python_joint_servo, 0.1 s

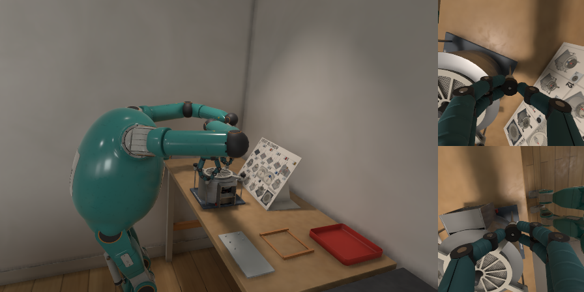R joints 93 62 -68 131 96 -89 -83, 335 -131 158, 0 0 -100, -99 14 0, 17, tips 0 -17 144, 12 17 146, -12 18 146. L joints 104 40 -80 81 -82 86 82, 521 53 158, 1 0 -100, 94 33 1, 17, tips 0 18 145, 12 -17 146, -12 -17 146. Torso joints 469. Base. Camera -111 -1209 615, 40 88 -25, 92 -39 8
right.servo_j([1.627, 1.084, -1.191, 2.282, 1.683, -1.552, -1.445])
right.gripper.move(0.017)
right.move_thumb(0.000, -0.017, 0.144)
right.move_index(0.012, 0.017, 0.146)
right.move_middle(-0.012, 0.018, 0.146)
left.servo_j([1.811, 0.692, -1.388, 1.409, -1.435, 1.504, 1.427])
left.gripper.move(0.017)
left.move_thumb(0.000, 0.018, 0.145)
left.move_index(0.012, -0.017, 0.146)
left.move_middle(-0.012, -0.017, 0.146)
torso.move(0.469)
base.move(0.000, 0.000, 0.000)

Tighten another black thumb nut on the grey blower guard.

right.servo_j([1.634, 1.084, -1.199, 2.282, 1.684, -1.548, -0.938])
right.gripper.move(0.002)
right.move_thumb(0.000, 0.007, 0.132)
right.move_index(0.012, -0.003, 0.138)
right.move_middle(-0.012, -0.002, 0.138)
left.servo_j([1.799, 0.682, -1.365, 1.398, -1.446, 1.526, 0.919])
left.gripper.move(0.002)
left.move_thumb(0.000, -0.008, 0.132)
left.move_index(0.012, 0.003, 0.137)
left.move_middle(-0.012, 0.003, 0.138)
